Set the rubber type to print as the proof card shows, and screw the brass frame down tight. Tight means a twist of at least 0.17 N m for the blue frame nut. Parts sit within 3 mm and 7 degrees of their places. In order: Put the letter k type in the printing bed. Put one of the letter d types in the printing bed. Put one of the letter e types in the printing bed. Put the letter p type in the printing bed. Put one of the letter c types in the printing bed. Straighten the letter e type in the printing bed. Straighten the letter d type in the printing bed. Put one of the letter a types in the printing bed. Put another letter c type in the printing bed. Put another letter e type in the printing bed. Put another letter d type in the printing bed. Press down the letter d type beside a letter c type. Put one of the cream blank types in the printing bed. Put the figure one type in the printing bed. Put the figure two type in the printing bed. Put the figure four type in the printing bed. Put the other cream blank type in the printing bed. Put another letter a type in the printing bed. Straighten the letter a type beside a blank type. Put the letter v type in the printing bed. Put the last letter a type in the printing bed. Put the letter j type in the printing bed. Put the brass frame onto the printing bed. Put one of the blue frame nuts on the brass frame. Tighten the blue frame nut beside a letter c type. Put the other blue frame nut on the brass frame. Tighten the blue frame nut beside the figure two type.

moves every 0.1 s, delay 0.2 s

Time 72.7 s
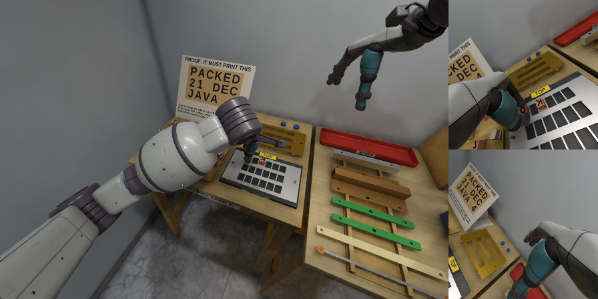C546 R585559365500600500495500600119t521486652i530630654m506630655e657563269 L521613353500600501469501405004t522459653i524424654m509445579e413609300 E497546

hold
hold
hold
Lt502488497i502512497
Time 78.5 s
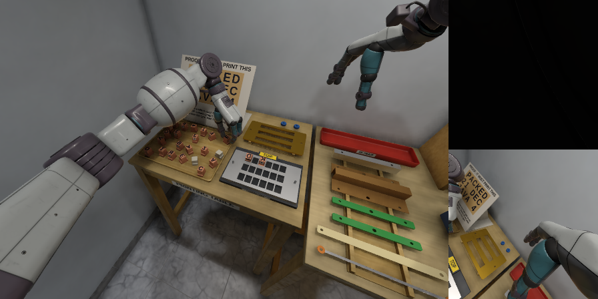C546 R585559365500600500495500600119t521486652i530630654m506630655e657563269 L503615378500600500426500567013t521465653i523418655m509445593e418581317 E497546

Lt500499500i500501500
Lt500495500i500504500
hold
Lt500496500i500504500
Lt500496500i500504500
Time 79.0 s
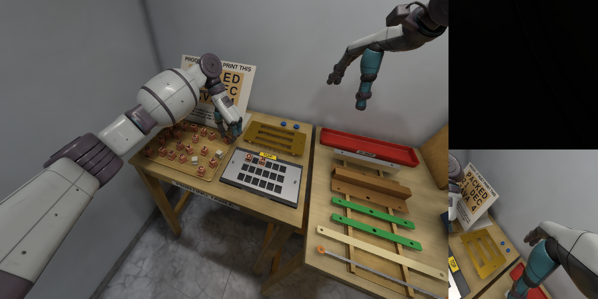C546 R585559365500600500495500600119t521486652i530630654m506630655e657563269 L503615378500600500426500567009t521463653i523421655m509445593e418581317 E497546

Lt500501500i500504500
Lt501496499i501504499
Lt501491497i501508497m500500496
Lt501485496i502512496
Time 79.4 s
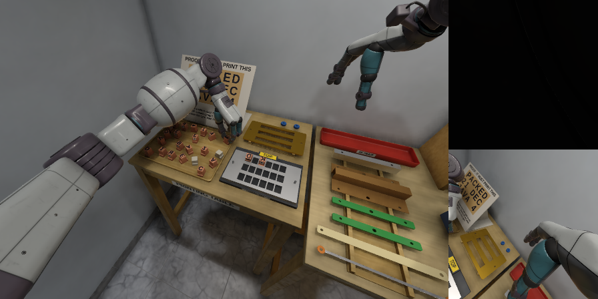C546 R585559365500600500495500600119t521486652i530630654m506630655e657563269 L503615378500600500426500567006t521461653i524424655m509445593e418581317 E497546

Lm500500496
Lm500500496
Li502512496m500500496
Lm500500496
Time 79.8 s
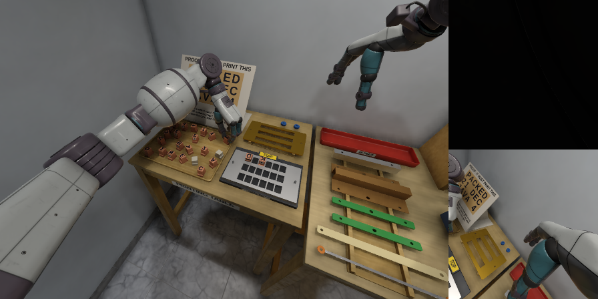C546 R585559365500600500495500600119t521486652i530630654m506630655e657563269 L503615378500600500426500567004t521459653i524424654m509445588e418581317 E497546

hold
L500499500t502487496m500500496
L500498500
L500493500m500500496
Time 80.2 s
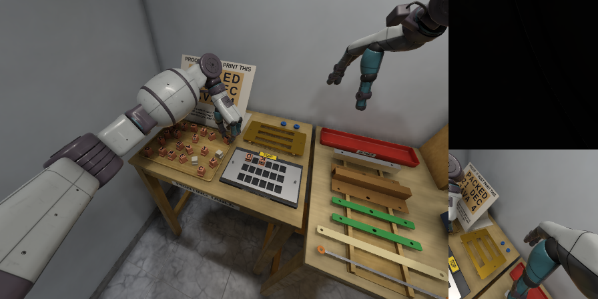C546 R585559365500600500495500600119t521486652i530630654m506630655e657563269 L503615378500600500426500567004t521459653i524424654m509445583e418581317 E497546

L500489500
L500483500
L500481500e498489503
L500480499500499500500
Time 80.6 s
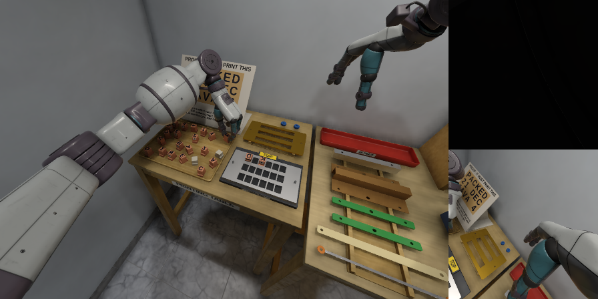C546 R585559365500600500495500600119t521486652i530630654m506630655e657563269 L503611378500600500426500567004t521459653i524424654m509445579e418580317 E497546

L501483498500496500500
L503488496500491500500
L505492494500487500500
L507496492500484500500
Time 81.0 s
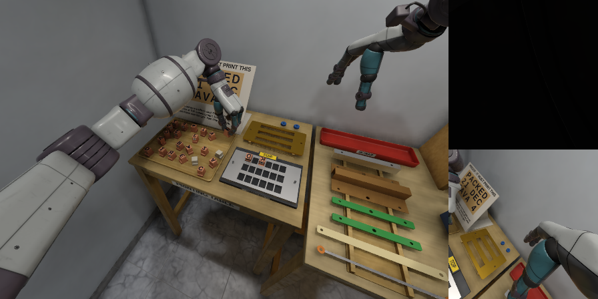C546 R585559365500600500495500600119t521486652i530630654m506630655e657563269 L503604378500600500423500564004t521459653i524424654m509445579e417577318 E497546

L508499491500483499500
L508500491500482499500
L507500491500481499500
L507500490500481499500e483507490
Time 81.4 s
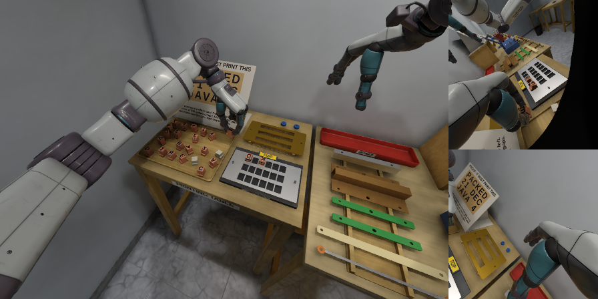C546 R585559365500600500495500600119t521486652i530630654m506630655e657563269 L506602375500600500410500544004t521459653i524424654m509445579e412580316 E497546

L508499490500481499500
L508500491500481500500
L508501490500481500500
L508500491500482499500
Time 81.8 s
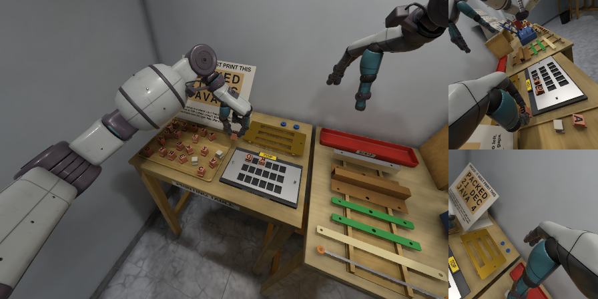C546 R585559365500600500495500600119t521486652i530630654m506630655e657563269 L510602371500600500401500517004t521459653i524424654m509445579e405583312 E497546

L508500491500482499500
L508500490500481499500
L508500490501481500500
L508500490501481500500
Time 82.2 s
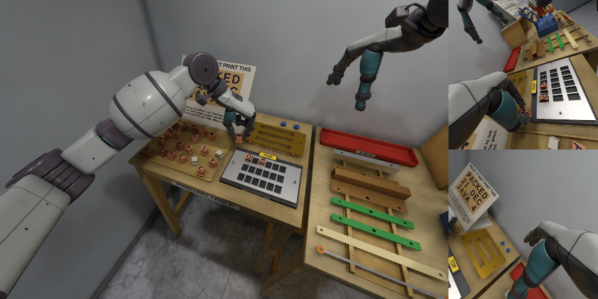C546 R585559365500600500495500600119t521486652i530630654m506630655e657563269 L513602367500600499401500490004t521459653i524424654m509445579e401586309 E497546

L509500490500482500500
L509500490500482500500e497503498
L508500490500481500500
L507500490501481500500
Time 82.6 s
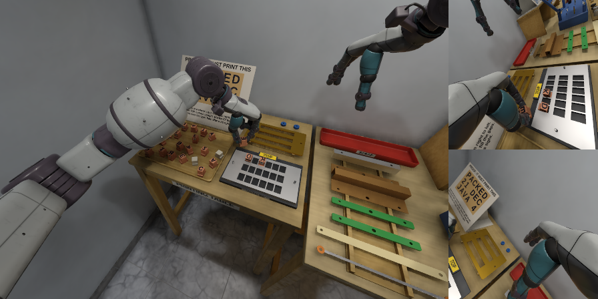C546 R585559365500600500495500600119t521486652i530630654m506630655e657563269 L517602362500600499407499463004t521459653i524424654m509445579e399588306 E497546

L508500491501481500500
L509500491500481500500
L509500491500482500500
L508500491500482500500
